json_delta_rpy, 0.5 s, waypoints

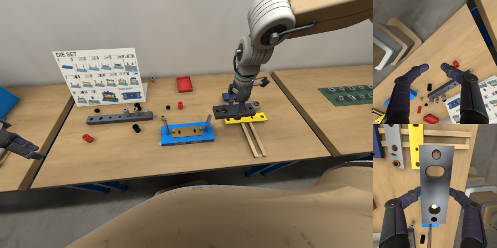R 364 -278 204, -2 -10 -100, -99 13 0, 49, tips 0 -33 146, 0 33 147. L 328 397 235, 0 0 -100, 71 71 0, 24, tips 0 20 146, 0 -20 147. Base. Head -13 56. Camera 89 -16 597, 54 -13 -83, -23 -97 0

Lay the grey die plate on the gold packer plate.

{"right": {"position": {"x": 30.1, "y": 151.4, "z": 6.7}, "rotation": {"roll": 0.3, "pitch": -0.1, "yaw": 0.1}, "grip": 0.27, "thumb": {"thumb_x": 0.0, "thumb_y": 33.4, "thumb_z": -13.5}, "index": {"index_x": 0.0, "index_y": -48.4, "index_z": -23.2}}, "left": {"position": {"x": -0.5, "y": 1.2, "z": -0.5}, "rotation": {"roll": -0.1, "pitch": 0.0, "yaw": 0.0}, "thumb": {"thumb_x": 0.0, "thumb_y": 0.5, "thumb_z": 0.0}, "index": {"index_x": 0.0, "index_y": -0.9, "index_z": 0.0}}, "base": {"forward": -0.1, "left": 0.0, "turn_left": 0.0}}
